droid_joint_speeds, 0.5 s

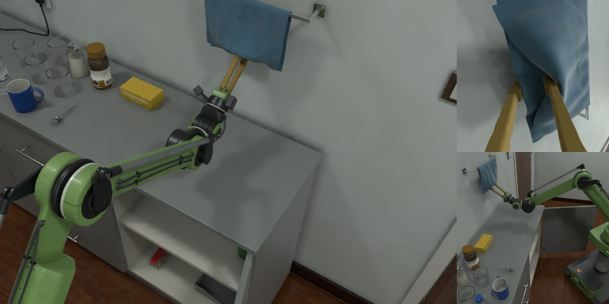R joints 41 45 121 6 -37 -97, 833 -698 1107, 57 -57 59, -41 42 81, 39. Torso joints 25. Camera -288 -367 1893, 67 -18 -72, -22 -97 3

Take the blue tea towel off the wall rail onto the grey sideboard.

[0.00, 0.00, 0.00, 0.00, 0.00, 0.00, 0.79, 0.000]
